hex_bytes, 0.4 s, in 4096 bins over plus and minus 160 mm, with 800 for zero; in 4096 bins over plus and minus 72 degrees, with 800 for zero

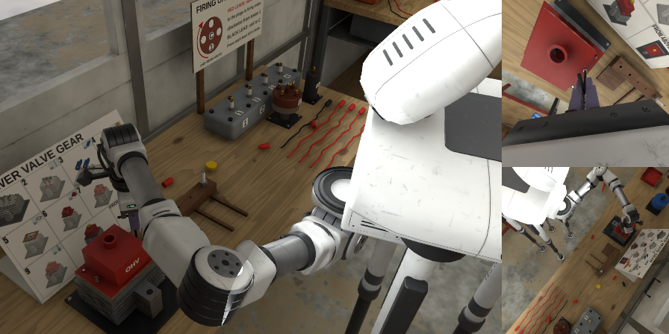R -219 763 697, 0 100 0, -29 0 96, 4. Base. Camera 957, 3 64 76, 100 -5 0

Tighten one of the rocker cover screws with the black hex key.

7FF7FF834800800800FFF800800800
